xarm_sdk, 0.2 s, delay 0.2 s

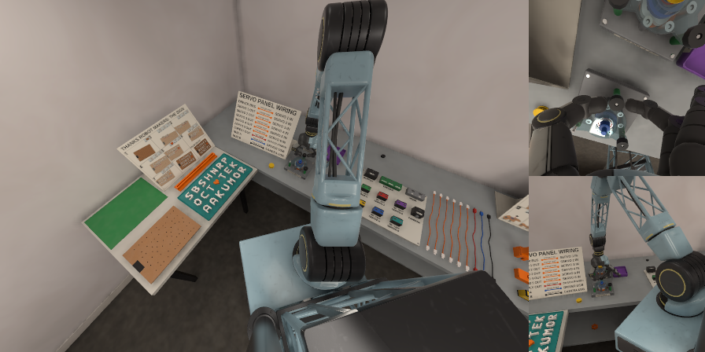R 627 -215 63, 0 -1 -100, -45 -89 0, 28, tips 0 -27 158, 30 124 157, 0 23 160, -30 121 160. Base. Camera 9 186 873, 54 -13 -83, -24 -97 0
arm.set_servo_cartesian([627.4, -214.9, 62.8, 179.8, -0.2, -26.8])
arm.set_gripper_position(154)
arm.move_thumb(0.0, -27.4, 157.9)
arm.move_index(30.3, 124.3, 157.3)
arm.move_middle(0.0, 23.5, 159.7)
arm.move_ring(-30.3, 121.1, 160.2)
base.move(0.0, 0.0, 0.0)

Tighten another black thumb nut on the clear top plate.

arm.set_servo_cartesian([627.1, -214.6, 62.4, 179.8, -0.1, -26.0])
arm.set_gripper_position(127)
arm.move_thumb(0.0, -23.1, 158.0)
arm.move_index(30.3, 123.9, 157.7)
arm.move_middle(0.0, 21.0, 160.6)
arm.move_ring(-30.3, 124.1, 157.1)
